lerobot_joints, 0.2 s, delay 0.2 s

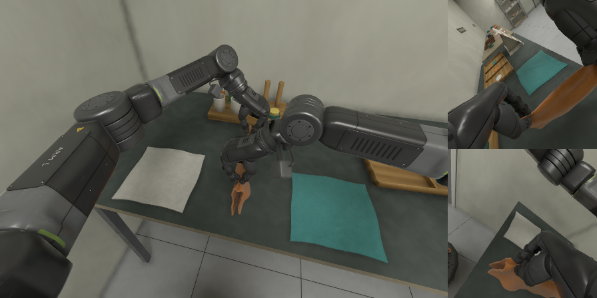R joints 91 23 -89 104 93 -53 -7, 390 70 188, 0 2 -100, 6 100 2, 0, tips 15 32 124, 22 47 125, 6 45 124, -10 43 56, -22 42 51. L joints 87 18 -78 52 113 -77 -64, 581 56 188, -1 -2 -100, 7 100 -2, 2, tips 16 -29 124, 23 -45 124, 7 -46 125, -10 -43 56, -22 -42 51. Torso joints 302. Base. Head 14 43. Camera 90 21 595, 68 18 -71, 25 -97 -1
{"right_j1.pos": 90.8, "right_j2.pos": 23.4, "right_j3.pos": -88.5, "right_j4.pos": 104.3, "right_j5.pos": 93.3, "right_j6.pos": -53.3, "right_j7.pos": -6.9, "right_grip.pos": 0, "right_thumb_x.pos": 15.2, "right_thumb_y.pos": 31.6, "right_thumb_z.pos": 123.9, "right_index_x.pos": 21.8, "right_index_y.pos": 47.3, "right_index_z.pos": 124.6, "right_middle_x.pos": 5.6, "right_middle_y.pos": 45.4, "right_middle_z.pos": 124.5, "right_ring_x.pos": -10.4, "right_ring_y.pos": 43.1, "right_ring_z.pos": 56.2, "right_little_x.pos": -21.9, "right_little_y.pos": 41.8, "right_little_z.pos": 51.2, "left_j1.pos": 86.9, "left_j2.pos": 18.2, "left_j3.pos": -77.8, "left_j4.pos": 51.6, "left_j5.pos": 113.2, "left_j6.pos": -77.4, "left_j7.pos": -63.5, "left_grip.pos": 2, "left_thumb_x.pos": 16.2, "left_thumb_y.pos": -28.9, "left_thumb_z.pos": 123.7, "left_index_x.pos": 23.4, "left_index_y.pos": -45.1, "left_index_z.pos": 123.8, "left_middle_x.pos": 6.6, "left_middle_y.pos": -46.0, "left_middle_z.pos": 124.9, "left_ring_x.pos": -10.0, "left_ring_y.pos": -42.9, "left_ring_z.pos": 55.7, "left_little_x.pos": -22.0, "left_little_y.pos": -42.1, "left_little_z.pos": 50.7, "t1.pos": 302.0, "forward.pos": 0.0, "left.pos": 0.0, "turn_left.pos": 0.0, "pan.pos": 14.3, "tilt.pos": 43.1}

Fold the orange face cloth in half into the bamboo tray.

{"right_j1.pos": 90.8, "right_j2.pos": 23.5, "right_j3.pos": -88.6, "right_j4.pos": 104.4, "right_j5.pos": 93.3, "right_j6.pos": -53.3, "right_j7.pos": -7.0, "right_grip.pos": 0, "right_thumb_x.pos": 18.5, "right_thumb_y.pos": 58.6, "right_thumb_z.pos": 113.6, "right_index_x.pos": 19.0, "right_index_y.pos": 33.2, "right_index_z.pos": 117.6, "right_middle_x.pos": 4.5, "right_middle_y.pos": 33.4, "right_middle_z.pos": 116.9, "right_ring_x.pos": -10.6, "right_ring_y.pos": 43.0, "right_ring_z.pos": 56.2, "right_little_x.pos": -21.3, "right_little_y.pos": 41.2, "right_little_z.pos": 51.5, "left_j1.pos": 86.9, "left_j2.pos": 18.2, "left_j3.pos": -77.8, "left_j4.pos": 51.6, "left_j5.pos": 113.3, "left_j6.pos": -77.4, "left_j7.pos": -63.6, "left_grip.pos": 0, "left_thumb_x.pos": 17.8, "left_thumb_y.pos": -55.7, "left_thumb_z.pos": 113.8, "left_index_x.pos": 19.0, "left_index_y.pos": -34.5, "left_index_z.pos": 118.5, "left_middle_x.pos": 4.5, "left_middle_y.pos": -33.6, "left_middle_z.pos": 116.5, "left_ring_x.pos": -10.2, "left_ring_y.pos": -42.8, "left_ring_z.pos": 55.5, "left_little_x.pos": -21.4, "left_little_y.pos": -41.2, "left_little_z.pos": 51.3, "t1.pos": 301.9, "forward.pos": 0.2, "left.pos": 0.0, "turn_left.pos": 0.0, "pan.pos": 14.1, "tilt.pos": 43.1}
